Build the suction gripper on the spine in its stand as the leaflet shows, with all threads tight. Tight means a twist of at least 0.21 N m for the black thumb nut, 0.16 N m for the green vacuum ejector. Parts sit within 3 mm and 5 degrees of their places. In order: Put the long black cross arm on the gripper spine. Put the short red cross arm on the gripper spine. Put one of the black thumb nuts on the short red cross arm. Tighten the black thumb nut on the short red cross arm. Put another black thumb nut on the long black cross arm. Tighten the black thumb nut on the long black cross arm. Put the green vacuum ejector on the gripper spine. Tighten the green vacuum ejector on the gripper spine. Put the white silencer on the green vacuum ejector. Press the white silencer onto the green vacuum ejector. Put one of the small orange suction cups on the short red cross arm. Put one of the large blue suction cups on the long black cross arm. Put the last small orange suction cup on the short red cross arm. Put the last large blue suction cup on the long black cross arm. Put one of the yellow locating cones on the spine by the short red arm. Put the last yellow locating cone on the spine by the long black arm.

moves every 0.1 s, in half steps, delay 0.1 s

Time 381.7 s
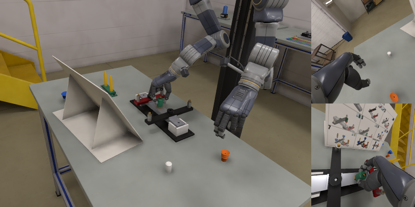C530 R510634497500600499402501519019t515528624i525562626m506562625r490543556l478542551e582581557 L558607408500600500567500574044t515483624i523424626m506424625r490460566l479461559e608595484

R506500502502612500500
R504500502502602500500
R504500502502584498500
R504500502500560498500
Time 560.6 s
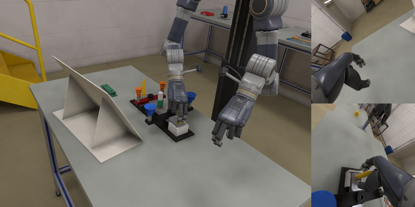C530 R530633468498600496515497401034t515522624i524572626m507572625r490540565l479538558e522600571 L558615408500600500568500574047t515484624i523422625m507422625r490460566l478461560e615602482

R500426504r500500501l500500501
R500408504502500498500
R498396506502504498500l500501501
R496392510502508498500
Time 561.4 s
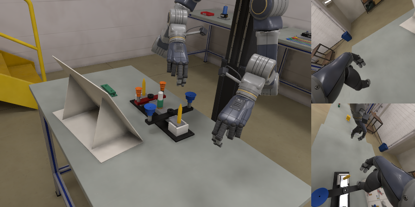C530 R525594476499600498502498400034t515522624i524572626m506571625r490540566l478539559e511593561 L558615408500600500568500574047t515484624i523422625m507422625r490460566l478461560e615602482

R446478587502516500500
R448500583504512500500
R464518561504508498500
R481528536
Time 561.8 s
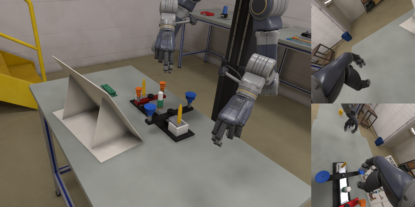C530 R514593492500600499493499400034t515522624i524572626m506571625r490540566l478539559e514597572 L557615409500600500568500574047t515484624i523422625m507422625r490460566l478461560e615602481

R494520516
hold
hold
R500500502
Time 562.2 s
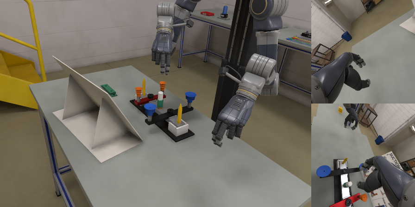C530 R513595493500600500492500400034t515522624i524572626m506571625r490540566l478539559e517598574 L558615408500600500568500574047t515484624i523422625m507422625r490460566l478461560e615602481

hold
hold
hold
hold
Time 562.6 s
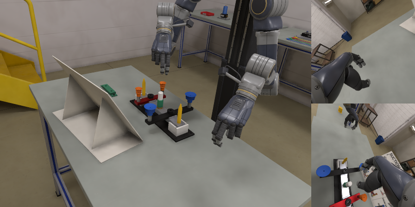C530 R513595493500600500492500400034t515522624i524572626m506571625r490540566l478539559e517598574 L558615408500600500568500574047t515484624i523422625m507422625r490460566l478461560e615602481

hold
hold
hold
hold
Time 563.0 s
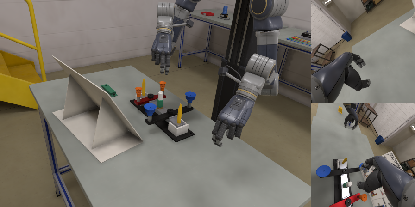C530 R513595493500600500492500400034t515522624i524572626m506571625r490540566l478539559e517598574 L558615408500600500568500574047t515484624i523422625m507422625r490460566l478461560e615602481

done
